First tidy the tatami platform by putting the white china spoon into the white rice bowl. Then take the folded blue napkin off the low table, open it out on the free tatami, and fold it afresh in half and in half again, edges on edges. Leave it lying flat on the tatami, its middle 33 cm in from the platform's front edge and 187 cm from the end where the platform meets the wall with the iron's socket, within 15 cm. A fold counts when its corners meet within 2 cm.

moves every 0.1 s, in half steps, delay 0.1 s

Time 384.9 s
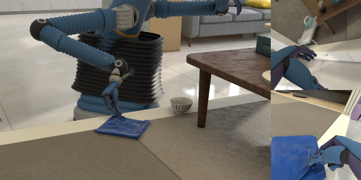C519 R483676688535585460420505440000t517534644i515548643m506537573r490536558e378596776 L636580862500600500406500533116t515527639i523389642m506389642r490388637e649586972

Rm500500496
hold
hold
Rm501500496
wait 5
Rm500500496
hold
hold
hold
Rm500501496
hold
hold
hold
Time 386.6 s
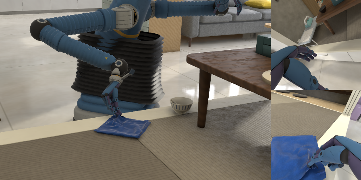C519 R483676688535585460420505440000t517534644i515548643m506537568r490536558e378596776 L636580862500600500406500533116t515527639i523389642m506389642r490388637e649586972

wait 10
R501492496504500501500
R505488491510500507500
R510482482519498514500
R514478473525498520500e547490447
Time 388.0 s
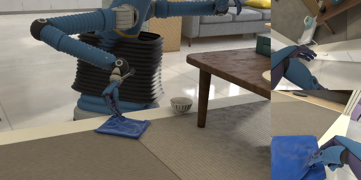C519 R484675687533587463420505440000t517534644i515548643m506537568r490536558e379595774 L636580862500600500406500533116t515527639i523389642m506389642r490388637e649586973

R519474470529498521500
R519474470531498522500
R519476470530498524500
R519480470530498524500
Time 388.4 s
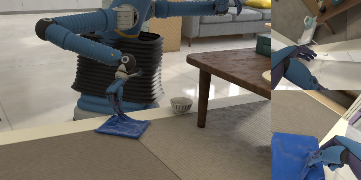C519 R486672682520596482420506440000t517534644i515548643m506537568r490536558e389592764 L636580862500600500406500533116t515527639i523389642m506389642r490388637e649586972

R519484470530498524500
R519490470529498523500
R520496468529498523500
R520502468530498524500
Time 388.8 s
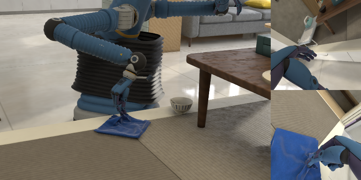C519 R490669676504600504420505440000t517534644i515548643m506537568r490536558e403590752 L636580862500600500406500533116t515527639i523389642m506389642r490388637e649586973

R520504468530498524500
R519506470529498523500
R519510470529498523500
R519514472529498523500
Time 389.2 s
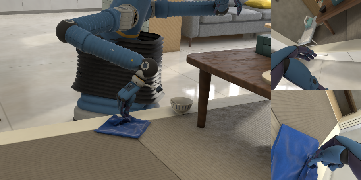C519 R493671671487596526420505440000t517534644i515548643m506537568r490536558e420590742 L636580862500600500406500533116t515527639i523389642m506389642r490388637e649586973

R517520472529498523500
R516526474529498521500
R516530474529496523500
R513530477527496523500
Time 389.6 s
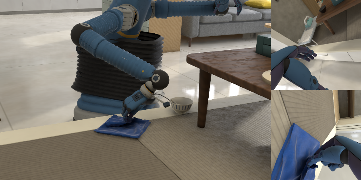C519 R496675666472584546420506441000t517534644i515548643m506537568r490536558e439593734 L636580862500600500406500533116t515527639i523389642m506389642r490388637e649586973

R512522483520498517500
R507510490514500510500
R503500497
hold
